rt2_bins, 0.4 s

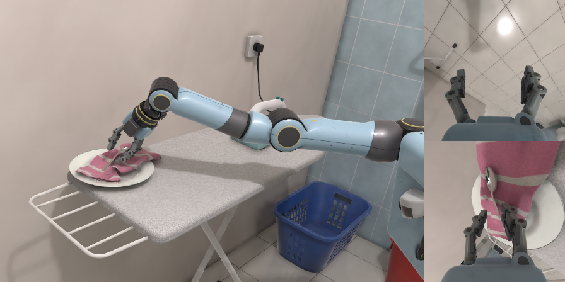R 831 -289 930, 49 -25 -84, -73 40 -55, 31. L 501 241 602, -1 0 -100, 0 100 0, 104. Camera 705 738 1426, -11 -91 -39, -99 7 12

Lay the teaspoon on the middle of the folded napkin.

0 108 109 151 127 129 125 104 128 128 128 128 128 128 0
